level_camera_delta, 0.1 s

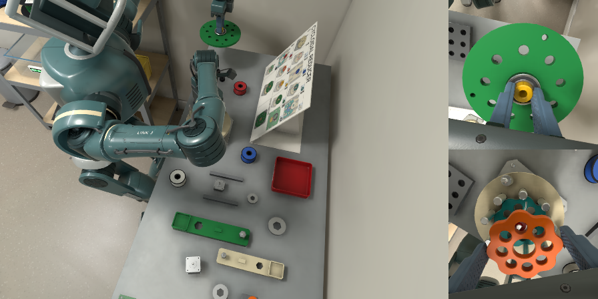R -34 736 592, 0 100 0, 60 0 -80, 96. L 6 679 959, 0 100 -1, 25 1 97, 23. Base. Camera 883, 3 86 51, 100 -3 0

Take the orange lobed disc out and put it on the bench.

R480494454500500500495 L500498499500500500491 B500500500
